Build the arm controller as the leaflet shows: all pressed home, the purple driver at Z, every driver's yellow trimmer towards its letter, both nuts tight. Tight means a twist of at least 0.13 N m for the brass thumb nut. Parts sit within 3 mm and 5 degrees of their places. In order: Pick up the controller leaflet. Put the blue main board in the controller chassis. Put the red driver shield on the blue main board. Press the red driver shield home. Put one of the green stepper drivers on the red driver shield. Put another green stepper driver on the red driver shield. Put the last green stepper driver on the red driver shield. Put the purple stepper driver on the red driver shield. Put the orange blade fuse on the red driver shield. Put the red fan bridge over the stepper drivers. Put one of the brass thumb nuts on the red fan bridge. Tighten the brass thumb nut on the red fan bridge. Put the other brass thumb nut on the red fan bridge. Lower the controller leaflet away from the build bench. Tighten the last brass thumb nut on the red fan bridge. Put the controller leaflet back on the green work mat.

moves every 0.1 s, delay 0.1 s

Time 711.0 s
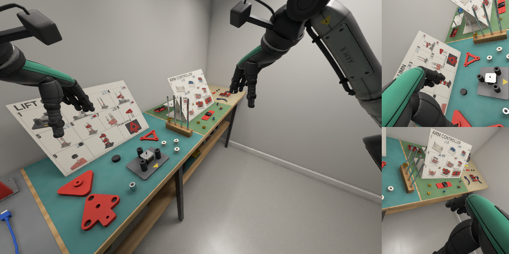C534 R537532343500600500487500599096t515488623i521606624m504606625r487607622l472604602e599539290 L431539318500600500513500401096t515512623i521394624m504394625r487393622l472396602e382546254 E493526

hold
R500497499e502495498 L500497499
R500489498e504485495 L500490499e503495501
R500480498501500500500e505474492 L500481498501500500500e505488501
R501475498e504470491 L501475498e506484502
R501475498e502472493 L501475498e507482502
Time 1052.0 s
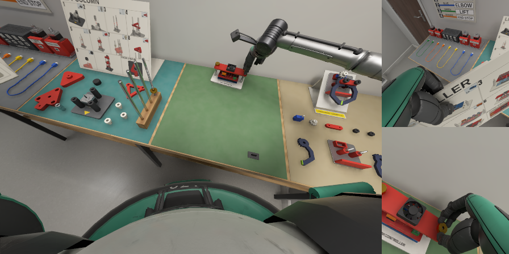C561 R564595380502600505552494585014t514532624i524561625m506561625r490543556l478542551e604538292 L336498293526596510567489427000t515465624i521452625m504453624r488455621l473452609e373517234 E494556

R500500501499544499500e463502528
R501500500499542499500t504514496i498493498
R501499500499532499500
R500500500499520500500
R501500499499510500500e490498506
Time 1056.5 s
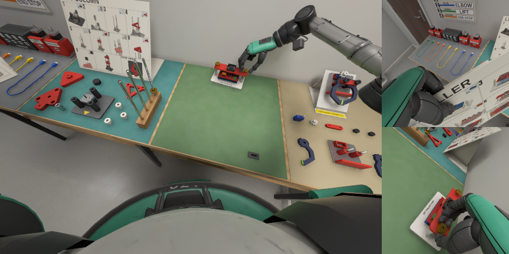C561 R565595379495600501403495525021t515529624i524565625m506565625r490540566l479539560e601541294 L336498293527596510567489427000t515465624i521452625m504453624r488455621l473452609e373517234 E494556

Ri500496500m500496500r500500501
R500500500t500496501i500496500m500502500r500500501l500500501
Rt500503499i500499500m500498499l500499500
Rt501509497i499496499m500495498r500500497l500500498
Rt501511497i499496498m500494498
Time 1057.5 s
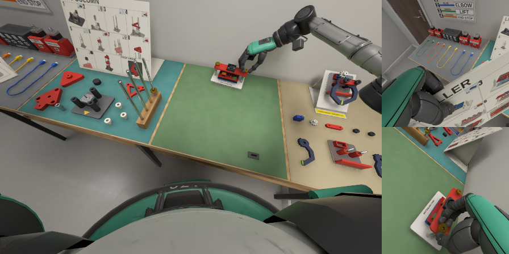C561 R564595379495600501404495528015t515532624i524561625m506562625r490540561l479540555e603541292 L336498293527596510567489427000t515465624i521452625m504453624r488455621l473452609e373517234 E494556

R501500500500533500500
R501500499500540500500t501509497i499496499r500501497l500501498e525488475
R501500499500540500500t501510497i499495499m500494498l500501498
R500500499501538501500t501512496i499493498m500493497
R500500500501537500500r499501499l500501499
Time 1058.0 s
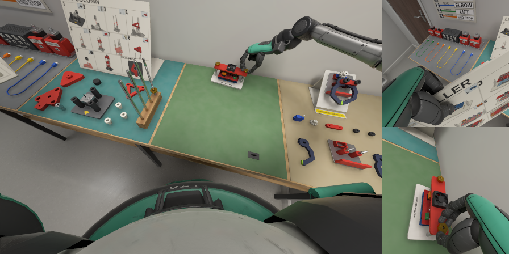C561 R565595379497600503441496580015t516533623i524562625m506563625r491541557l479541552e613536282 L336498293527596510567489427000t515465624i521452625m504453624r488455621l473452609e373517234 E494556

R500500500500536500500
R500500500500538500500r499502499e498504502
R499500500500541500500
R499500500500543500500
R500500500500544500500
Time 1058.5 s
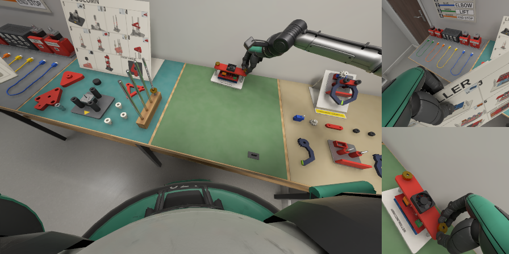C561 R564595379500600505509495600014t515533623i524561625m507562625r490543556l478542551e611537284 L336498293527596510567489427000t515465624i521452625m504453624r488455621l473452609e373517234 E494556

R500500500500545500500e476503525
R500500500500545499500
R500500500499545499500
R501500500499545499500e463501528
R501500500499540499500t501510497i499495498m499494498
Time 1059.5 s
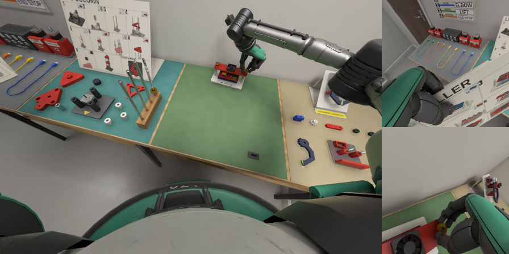C561 R564595380505600501596495527015t516531624i524561625m506561625r490543556l478542551e587540303 L336498293527596510567489427000t515465624i521452625m504453624r488455621l473452609e373517234 E494556

Rt500512497i499495499m500495498
Rt500507498i499497499m500497499
Rt500501500i500499500m500499500
Rt500499500i500501500m500501500
Rt500498500i500502500m500502500
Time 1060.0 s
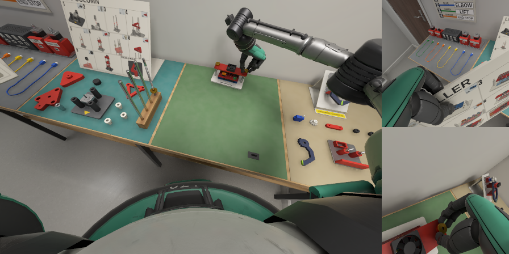C561 R564595380505600501596495527016t516531624i524562625m506562625r490543556l478542551e587540303 L336498293527596510567489427000t515465624i521452625m505453624r488455621l473452609e373517234 E494556

Rt500498500i500502500m500503500
Rt500498500i500503500m500503500
Rt500495500i500505500m500506500r500499502l500499502
Rt499495500i500505500r500499504
Rt499495500i500504500r501497505l501498505
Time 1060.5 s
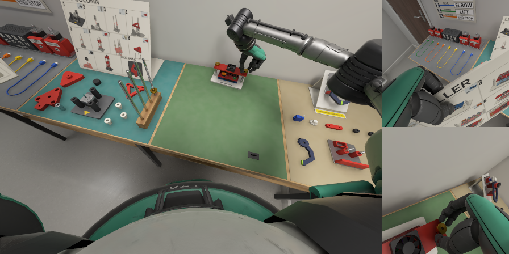C561 R564595380505600501596495527026t516526624i524567625m506567625r490542557l478541552e587540303 L336498293527596510567489427000t515465624i521452625m505453624r488455621l473452609e373517234 E494556

Rt499496500r500499506l500499503
R500499499500496500500m500501500l500500503
R500498499500485500500r500501503l500500502
R501496500500472500500t500501500r500500502e526493486
R501494499500460500500r500500502l501500501e536490478
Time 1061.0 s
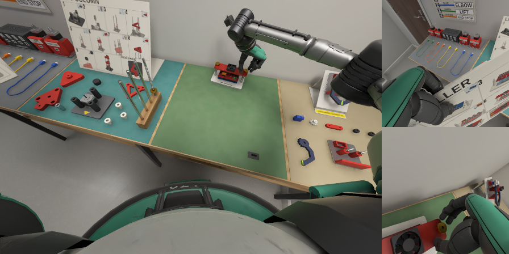C561 R564594379505600502591495542033t515522624i524570625m506570625r490541564l478540557e593539300 L336498293527596510567489427000t515465624i521452625m505453624r488455621l473452609e373517234 E494556

R501495499500453501500l501500501e540492471
R501497498500450501500r500500501e538494468
R501498499501449501500l500499501
R501500500500448501500
R501500500500450501500e518494479
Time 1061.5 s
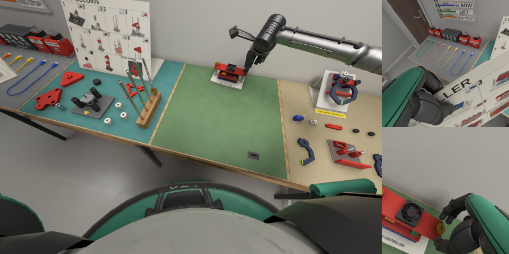C561 R564593379502600504524495597032t515523624i524570625m506570625r490540566l479539559e611536285 L336498293527596510567489427000t515465624i521452625m505453624r488455621l473452609e373517234 E494556

R502499500501456501500
R502498500501461501500
R502499501500462501500
R502499502500462501500
R501499501500462502500
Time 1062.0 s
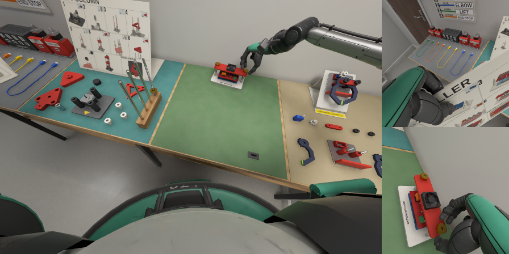C561 R564593379499600504447496585032t515523624i524570625m506570625r490540566l478539559e613536282 L336498293527596510567489427000t515465624i521452625m505453624r488455621l473452609e373517234 E494556

R500500501500458501500
R500503501500455501500
R499504500500464501500
R500504500500477501500
R501502500500489500500
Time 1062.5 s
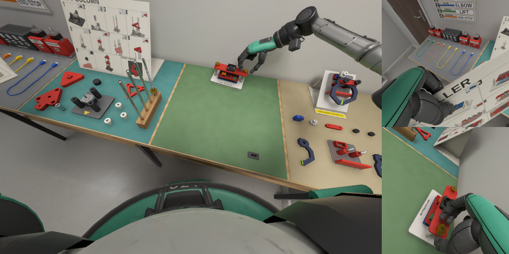C561 R564594379495600501405495530032t515523624i524570625m506570625r490540566l478539559e601541293 L336498293526596510567489427000t515465624i521452625m505453624r488455621l473452609e373517234 E494556

hold
hold
hold
R500500500t500501500i500499500m500499500
Rt500506500i500493500m500494500
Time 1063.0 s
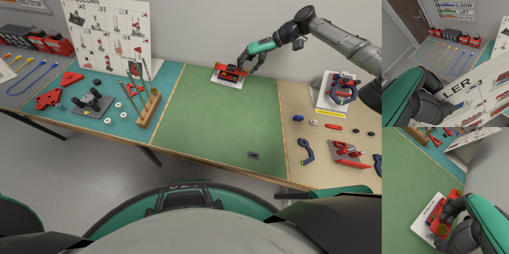C561 R564595379495600501403495525032t515523624i524570625m506570625r490540566l478539559e600541294 L336498293527596510567489427000t515465624i521452625m505453624r488455621l473452609e373517234 E494556

R501500500t500511500i500489500m500489500
Rt500503500i500499500m500499500
Ri500499500m501500500
Rt500502499i499498499m500498499
Rt501509498i499493499m500494499r500500498l501500499
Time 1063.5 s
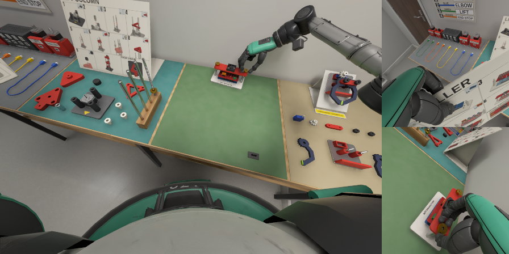C561 R564595380495600501403495525020t515529624i524563625m506565625r490540566l478539559e600541294 L336498293527596510567489427000t515465624i521452625m505453624r488455621l473452609e373517234 E494556

R500500500t501514496i499492498m500492498r500500497l501500497
Rt501514496i499492498m500493497r500500497
Rm500493497r500500497l501500497
Rr500500497
R501500499500508500500r500500497l500501498
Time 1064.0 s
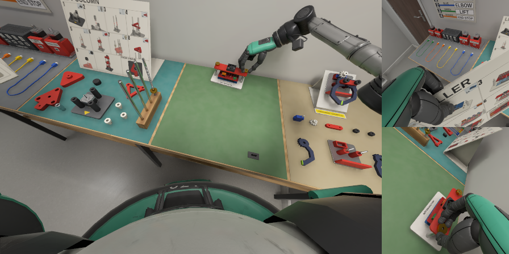C561 R564595380495600501403495525014t515532624i524560625m507561625r490540562l479539555e600541294 L336498293527596510567489427000t515465624i521452625m505453624r488455621l473452609e373517234 E494556

R501500499500519500500r500500497l500500498
R501500499500530500500
R502500499500538500500r500501497l500501498e526489475
R501501499500540500500
R501501499501539500500
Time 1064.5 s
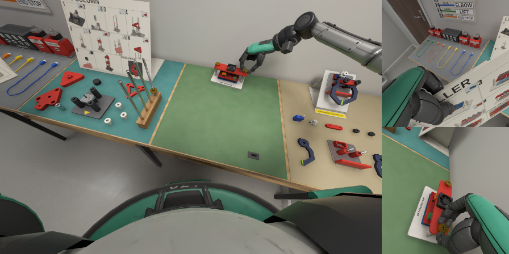C561 R564595380496600503426496567014t515532624i524560625m507562625r490541558l479540552e611537284 L336498293527596510567489427000t515465624i521452625m505453624r488455621l473452609e373517234 E494556

R501501499501538500500t502513496r500501499l500501499
R500501499500537500500
R500501499500537500500e499502501
R500501499500540500500r499501499
R501500499500543500500
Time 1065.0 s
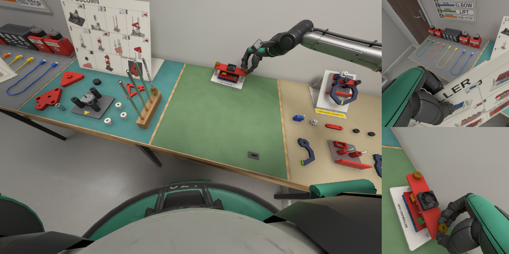C561 R564595379499600505488495599014t515532623i524561625m507562625r490542557l478542551e613536282 L336498293527596510567489427000t515465624i521452625m505453624r488455621l473452609e373517234 E494556

R500500499500544499500
R500501500500544499500
R500501500499545499500
R501500500499545499500e467503529
R501500500499544499500e464499529
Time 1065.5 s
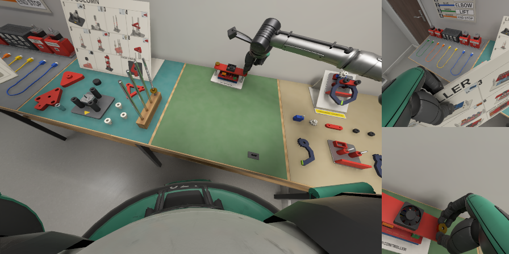C561 R564595380503600505565495576014t516532624i524561625m507562625r490542556l478542551e601539295 L336498293526596510567489427000t515465624i521452625m505453624r488455621l473452609e373517234 E494556

R500500500499542499500
R500500499499532499500
R500500499500520500500
R501500499500510500500
hold
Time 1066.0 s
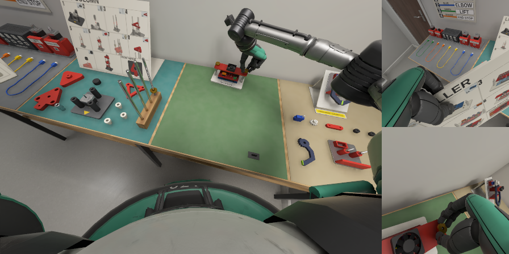C561 R564595379505600502596495528014t516532624i524560625m507561625r490542556l478542551e588540302 L336498293527596510567489427000t515465624i521452625m505453624r488455621l473452609e373517234 E494556

hold
hold
Rt501510497i499494498m499495498
Rt500503499i500498499m500498499
Rt500499500i500501500m500501500
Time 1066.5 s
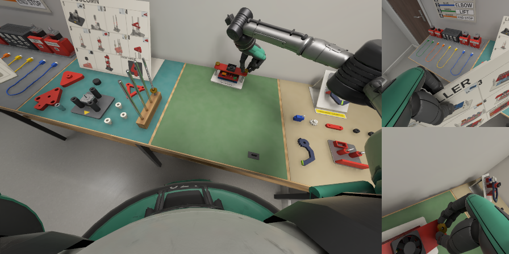C561 R564595380505600502596495527014t516532624i524561625m506561625r490542556l478542551e587540303 L336498293527596510567489427000t515465624i521452625m505453624r488455621l473452609e373517234 E494556

Rt500499500i500501500
Rt500499500i500502500m500502500
Rt500498500i500502500m500503500
Rt500494500i500508500m500506500r500499501l500499501
Rt499494500i499507500m500506500r500497503l500499504
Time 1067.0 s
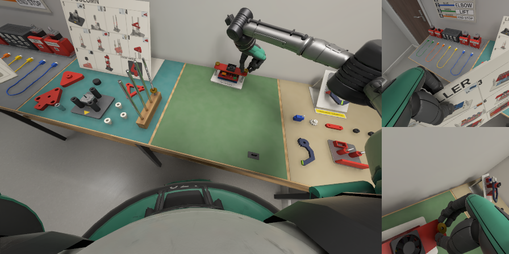C561 R564595379505600502596495527021t516529624i525564625m507565625r490542556l478542551e587540303 L336498293527596510567489427000t515465624i521452625m505453624r488455621l473452609e373517234 E494556

Rt499496500r500499506l500499503
Rr500499504l501499505
R500499500500498500500r500500503l501499504
R500497500500489500500r500500502l501499504e511494495
R501496499500477500500r500500502l500500502
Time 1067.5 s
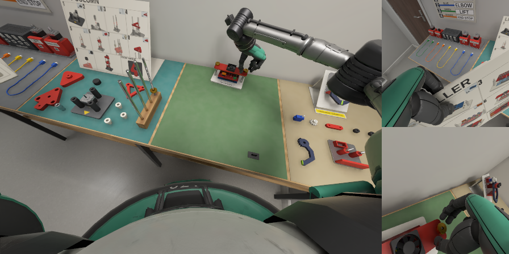C561 R564595380505600502595495530031t515524624i524570625m507570625r490540562l479539557e589539302 L336498293527596510567489427000t515465624i521452625m505453624r488455621l473452609e373517234 E494556

R502495499500463500500r500500502l500500502
R502495499500453501500r500500502
R501497498500450501500r500500502e539493468
R501499498500449500500
R501499499500449501500
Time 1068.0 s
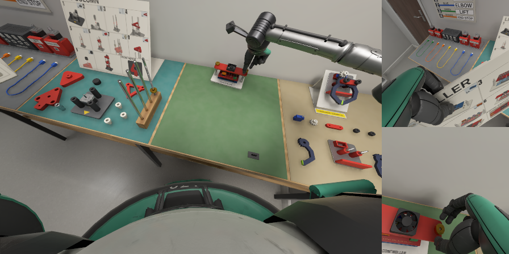C561 R564593379503600504547495588032t515523624i524570625m507570625r490540566l478539560e608536288 L336498293527596510567489427000t515465624i521452625m505453624r488455621l473452609e372517234 E494556

R501500500500450501500e521494476
R501499500501454501500
R501499501501459501500
R502499501500462501500
R502499501500463501500
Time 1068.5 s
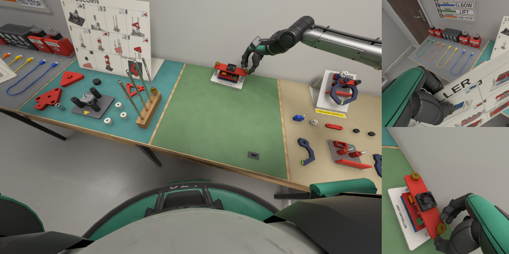C561 R564593379499600504464496593032t515523624i524570625m507570625r490540566l478539560e614535281 L336498293527596510567489427000t515465624i521452625m505453624r488455621l473452609e373517234 E494556

R501499501500464501500
R500500502500461501500
R500502502500456501500
R500504501500459501500
R500505500500472501500
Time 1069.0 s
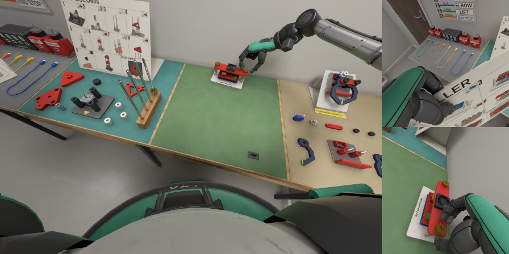C561 R564593380496600502410495544032t515523624i524570625m507570625r490540566l478539560e604540291 L336497293526596510567489427000t515465624i521452625m505453624r488455621l473452609e373517234 E494556

R500504499500485501500
R500501499500494500500
hold
hold
hold
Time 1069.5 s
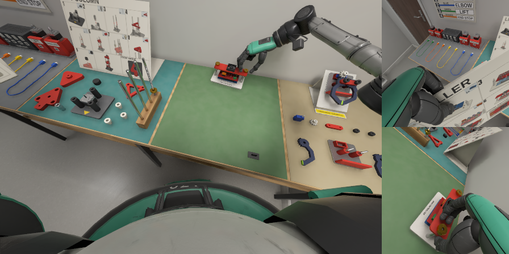C561 R564595379495600501403494525032t515523624i524570625m507570625r490540566l478539560e600541294 L336498293527596510567489427000t515465624i521452625m505453624r488455621l473452609e373517234 E494556

Rt500504500i500495500m500496500 Li498519490m500505497
R501500500t500509500i500490500m500490500
R501500499t500510501i500490500m500490501
R501500499t500503500i500498500m500499500l501500499
Rt501507498i499498499m499498498r500501498l501500498
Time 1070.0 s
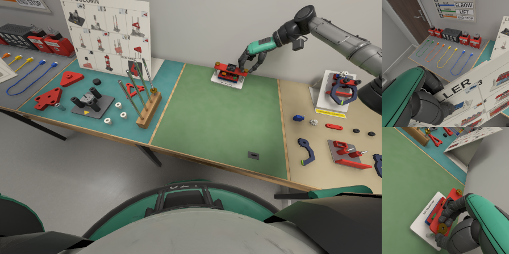C561 R564595379495600501403495525016t515530625i524561626m507562626r490540566l478539560e601541294 L336498293527596510567489427000t515465624i521452625m504453624r488455621l473452609e373517234 E494556

Rt501513495i499495497m499495496r500500497l501500497 Lm500504498
Rt501510497i499495498m500495498r500500497
Rt501508498m500495499r500500497l501500497
R500499500500505500500r500500497
R500499499500514500500r500500497l500500498 Lm500503498
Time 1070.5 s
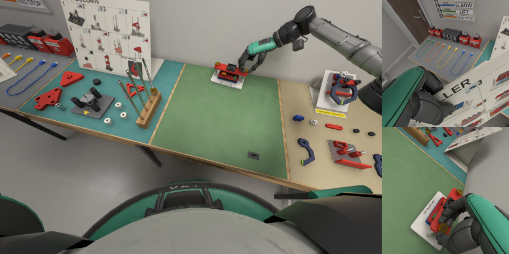C561 R564595379495600501403495526015t515532624i523562625m506562625r490540562l479539556e601541293 L336498293527596510567489427000t515465624i521452625m504453624r488455621l473452609e373517234 E494556

R500500499500525500500r500500497l500500498e522494480
R501500499500536500500
R501500499500540500500t501510497i500495499m500495498r500501497l500501498 Lm501502499
R501500499500539500500t501511497i499494499m500494498l500501498
R501500499500538500500t501512496i499493498m500493497
